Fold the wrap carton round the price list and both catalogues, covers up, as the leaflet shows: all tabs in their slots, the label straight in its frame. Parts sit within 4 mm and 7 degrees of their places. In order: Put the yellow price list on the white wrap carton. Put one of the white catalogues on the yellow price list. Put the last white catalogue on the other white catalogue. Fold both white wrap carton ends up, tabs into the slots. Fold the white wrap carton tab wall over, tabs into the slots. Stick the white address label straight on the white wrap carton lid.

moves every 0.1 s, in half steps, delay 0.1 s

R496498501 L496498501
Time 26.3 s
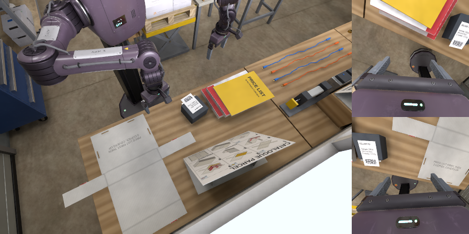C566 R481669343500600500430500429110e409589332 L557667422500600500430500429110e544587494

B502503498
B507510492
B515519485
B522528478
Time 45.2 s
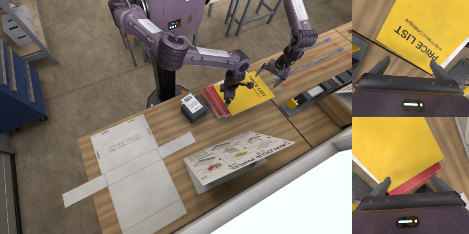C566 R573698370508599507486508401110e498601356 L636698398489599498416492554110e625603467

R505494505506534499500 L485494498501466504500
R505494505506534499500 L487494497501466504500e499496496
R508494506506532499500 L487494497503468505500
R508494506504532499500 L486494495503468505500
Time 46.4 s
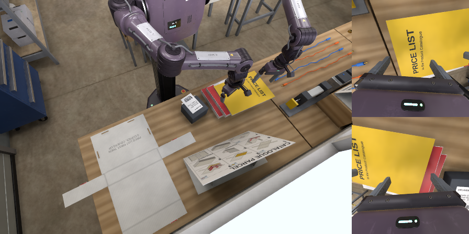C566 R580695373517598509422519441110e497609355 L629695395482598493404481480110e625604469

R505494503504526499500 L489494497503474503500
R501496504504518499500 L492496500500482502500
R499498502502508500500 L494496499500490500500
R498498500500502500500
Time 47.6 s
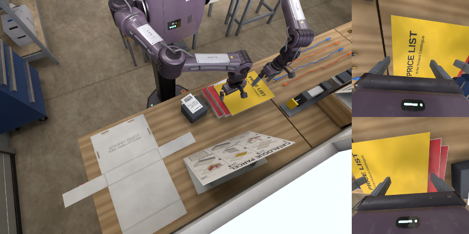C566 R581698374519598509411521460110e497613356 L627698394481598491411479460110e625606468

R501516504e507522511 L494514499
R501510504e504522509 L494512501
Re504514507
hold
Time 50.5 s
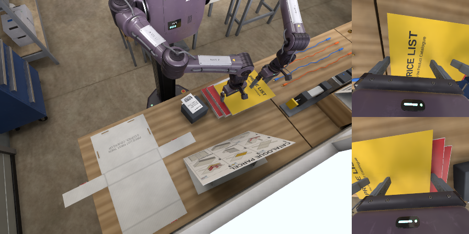C566 R583701374516598507410518460110e500616359 L626701393483598492410482459110e625605467

hold
R511492510
hold
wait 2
R502488510 L478490493
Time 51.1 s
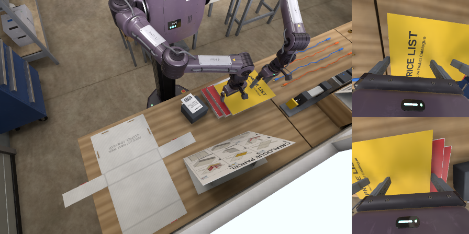C566 R583701374516598507410518460110e500616359 L626701393483598492410482459110e625605467

R491480506 L467482490
R476474502 L451476485
R459472494 L438474480
R448476488 L428478476
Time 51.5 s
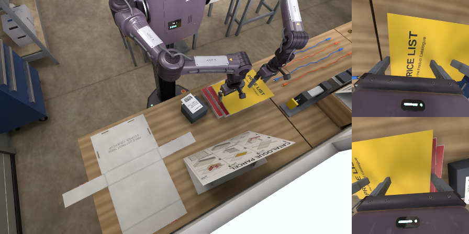C566 R578698373517598507410518460110e496616355 L621698392483598492411482459110e625605467

R440486484 L428488474
R440494482 L428496474
R438496480 L430498476
R437494478501498498500 L432496475
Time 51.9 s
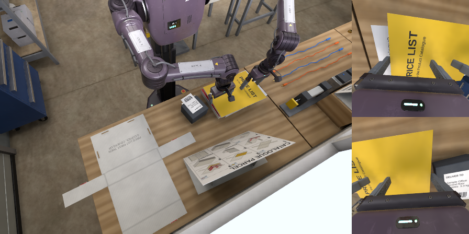C566 R564696367518598508410520460110e482616347 L607696387483598492411481460110e625605464

R433496477 L430496476499500502500
R431496478 L431496478
R430498476 L435498479
R437500478 L432498475
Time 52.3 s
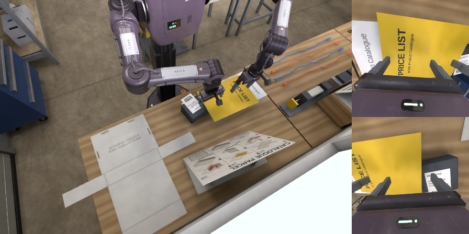C566 R549696362519598508411521459110e467617342 L593696381482598491411480460110e624606457

R444500481 L426498475500498500500
R446498482 L423498473
R446500480500498500500 L423498473
R446500480 L423498472
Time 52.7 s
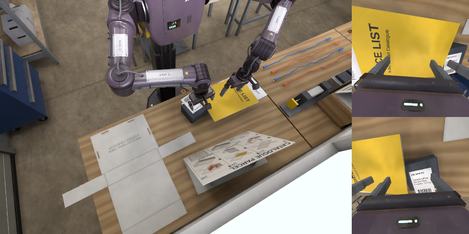C566 R537696358519598508411521459110e454617340 L577696375482598491411480459110e622608446

R444498483 L421498472
R444498483 L423500472
R446500482 L423498472
R447500484 L423498473
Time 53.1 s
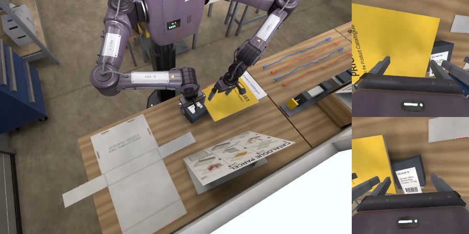C566 R525696353519598509411521459110e441617340 L560696369482598492411480459110e617611433

R447498484 L426500475498498500500
R448498482500498500500 L424500475
R448500482 L425498473
R448500482 L425498473
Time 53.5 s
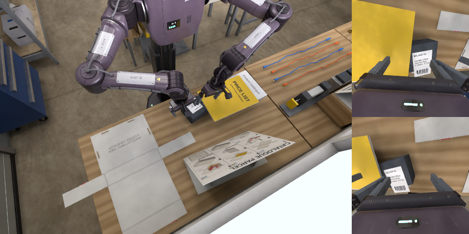C566 R514696349519598509412521458110e429616342 L543696362482598491411480458110e609613420

R449500484 L425498471
R451498485 L423498473499500502500
R449496486 L426496475
R447496484 L430496476
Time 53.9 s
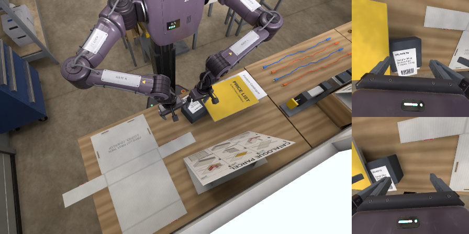C566 R500696343518598508411520458107e418615346 L528696357483598492411481458107e598615408

R444498483 L430496476
R444498481501498498500 L432496475
R444498481 L434496475
R441498479 L435496479499498502500
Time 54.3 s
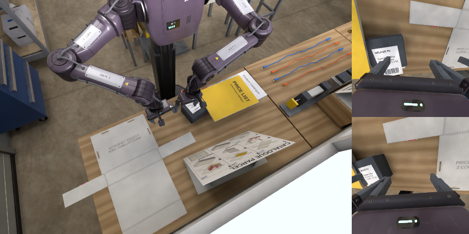C566 R485696338519598509412521458108e406613353 L514696351483598492411481458109e586616400

R439498480 L436496481
R439498478500498500500 L437496478
R439500478 L439498478
R444500481 L448498482
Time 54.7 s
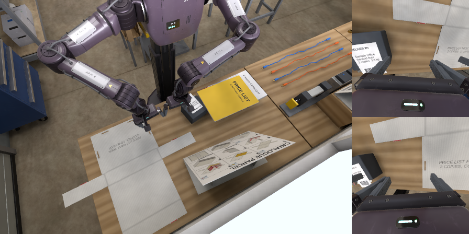C566 R471696332519598509412521457110e397611361 L500696346483598492412481457110e573617395

R455500484 L462498489
R473498490 L480498495
R491498498
hold
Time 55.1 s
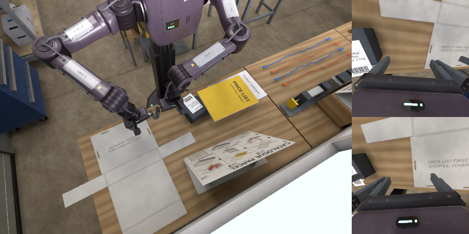C566 R462696329519598509412521457110e392609365 L492696343482598491412480457110e564617392

hold
hold
R515498509 L517498512
R533496517 L540498521
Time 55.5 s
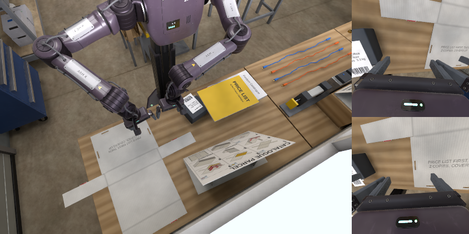C566 R463696329519598509412521457110e392609365 L493696344482598491412480457110e564617392

R557496523 L569496528
R573496529 L585496535499500502500
R578496532500502500500 L591496535e582496533
R574494533 L589498536
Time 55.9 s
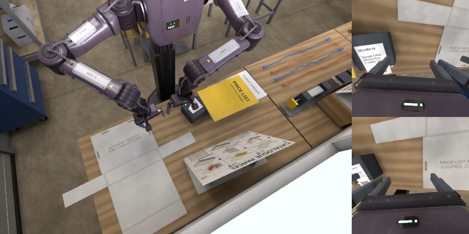C566 R476696334519598509412521457110e398611360 L508696350481598490412479457110e579618397

R572494532e545508464 L585496537
R573496529e553510462 L586496539502502500500
R576496531e557514463 L588496538
R576496533e561510464 L590498538
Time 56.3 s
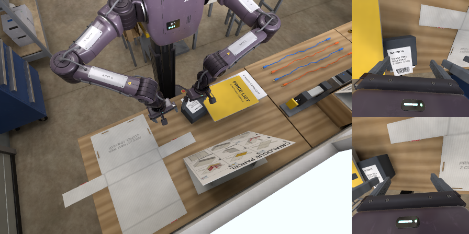C566 R492695340519598509412521458110e408614352 L528695357481598491412479458110e596617407

R577496530500502498500 L592496537500500500500
R576496531 L589494536
R574496531 L589496536500502500500
R574496531 L590498538
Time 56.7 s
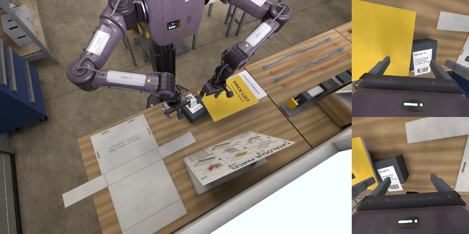C566 R510695347520598509412522458110e421616345 L548694365481598490412479458110e610616422

R574496531 L592498537e540486572
R574496531 L591498535500500500500e534484570
R574498531500502500500 L587496536e527488568
R572498532 L588496538e522488567
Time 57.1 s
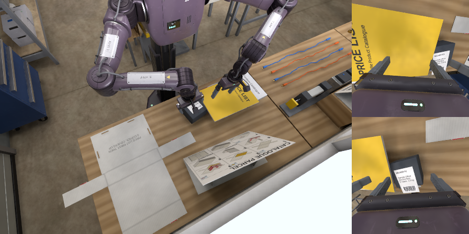C566 R526694353520598509412522459110e438619341 L568694373480598490411478459110e619613439

R574498531500500498500 L586496539500502500500
R574496531 L585496537
R572494532e578498508 L587496534
R567496531500502498500e573496511 L584496533
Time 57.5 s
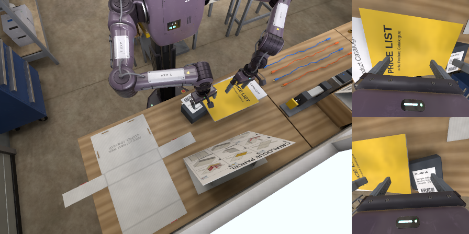C566 R543694360520598509411522459110e456620340 L588693381480597490411478460110e624611454

R553496524e558494510 L566496527500500500500
R537498516e539500509 L544496520
R516498508e520502505 L521496509
hold
